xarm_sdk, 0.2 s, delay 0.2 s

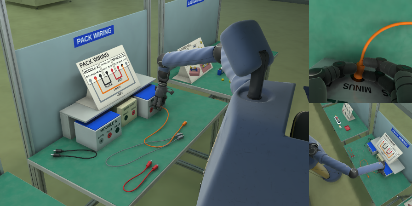R 750 -865 49, 10 -2 -99, 3 100 -2, 10, tips 0 -18 158, 15 14 160, -15 15 160. Base. Camera -50 917 1124, 38 -80 -47, -90 -43 1
arm.set_servo_cartesian([749.6, -865.2, 49.4, -179.1, 5.7, 178.3])
arm.set_gripper_position(56)
arm.move_thumb(0.0, -18.4, 158.0)
arm.move_index(15.2, 13.6, 159.6)
arm.move_middle(-15.2, 14.7, 160.0)
base.move(0.0, 0.0, 0.0)

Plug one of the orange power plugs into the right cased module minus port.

arm.set_servo_cartesian([747.7, -862.6, 53.9, -179.2, 5.6, 178.3])
arm.set_gripper_position(0)
arm.move_thumb(0.0, -4.4, 150.5)
arm.move_index(15.2, 2.5, 153.8)
arm.move_middle(-15.2, 1.6, 153.5)
base.move(0.2, -0.1, 0.0)
